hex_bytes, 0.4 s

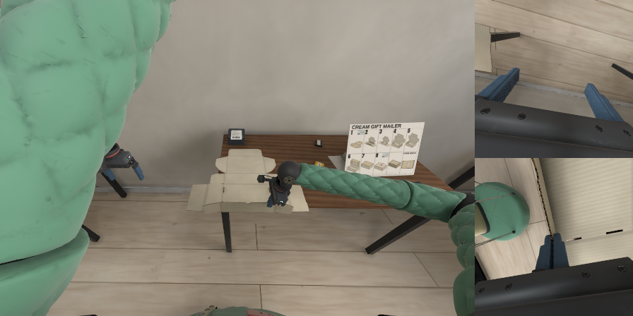R 144 623 391, -21 98 0, 1 0 100, 2. L -458 492 435, 0 100 0, -100 0 0, 110. Base. Head 0 41. Camera 696, 0 67 75, 100 0 0

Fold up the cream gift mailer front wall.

7FB7997F86828037B0FF5800800800800800800000800800800800800
